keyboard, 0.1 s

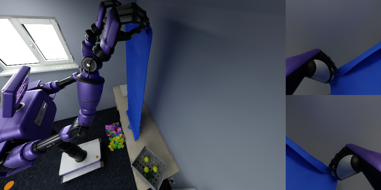R 4 89 613, 93 -8 37, -7 -100 -3, 3, tips 27 73 217, 38 101 222, 7 103 220, -22 92 213, -48 95 191. L -171 89 1057, 92 -9 37, 8 100 3, 1, tips 27 -85 214, 37 -114 220, 7 -110 221, -22 -106 213, -48 -109 191. Camera 2450, 5 70 71, 100 -8 0

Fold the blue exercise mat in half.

R> a11 r9 s3 l1 x3 L> a10 r9 s4 l1 x1
